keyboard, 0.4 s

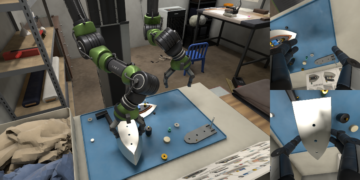R -48 525 428, 0 100 0, 97 0 22, 75, tips 0 -46 145, 12 48 147, -12 46 147. L 192 464 669, 0 100 0, 100 0 -8, 93, tips 0 56 145, 12 -55 146, -12 -54 146. Base. Camera 1419, -2 59 81, 100 4 0

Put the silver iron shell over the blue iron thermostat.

R> d9 r28 w57 q27 x15
